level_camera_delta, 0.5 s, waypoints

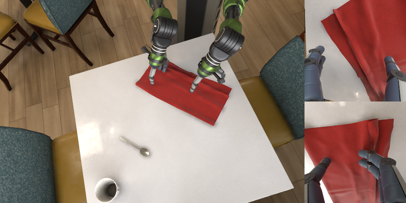R -52 852 509, 1 100 2, 56 -2 83, 61, tips 0 -63 146, 12 15 147, -12 15 147. L 152 829 432, 8 100 -1, -89 6 -46, 126, tips 0 75 146, 12 -74 147, -12 -74 147. Camera 879, -9 92 39, 99 10 0

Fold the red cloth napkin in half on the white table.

R500508500499501500501t500500500i500500500m500500500 L483494527504542494500t500500500i500499500m500500500
